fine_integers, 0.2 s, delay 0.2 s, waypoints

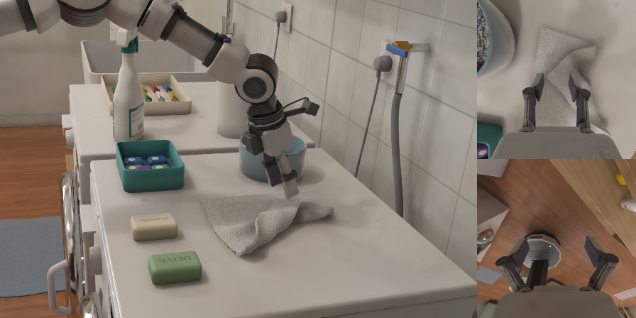R 679 -247 10, 0 0 -100, 0 -100 0, 96. L 569 746 51, 19 27 -94, 83 -56 1, 46. Camera 948 -196 502, -42 83 -37, 88 47 6
67901,-24690,979,31407,2,-32,9600,56930,74591,5106,-26107,-13883,-4440,4570

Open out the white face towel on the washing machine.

67948,-24708,893,31416,0,-19,9600,56705,75740,4961,-25796,-14142,-4585,4570
